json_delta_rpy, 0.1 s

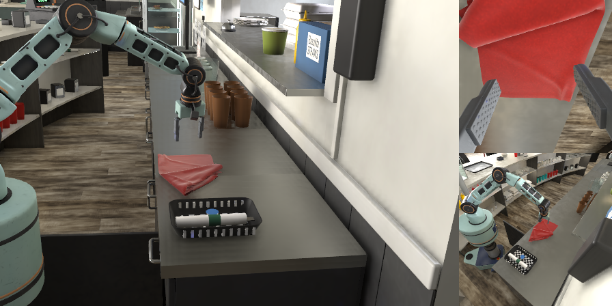R 677 -164 128, 12 16 -98, -88 48 -3, 72. Camera -526 -1164 642, 77 53 -34, 58 -81 4

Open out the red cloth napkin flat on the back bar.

{"arm": {"position": {"x": 5.0, "y": 5.4, "z": -3.7}, "rotation": {"roll": -1.5, "pitch": 0.4, "yaw": 7.2}, "grip": 0.94}}
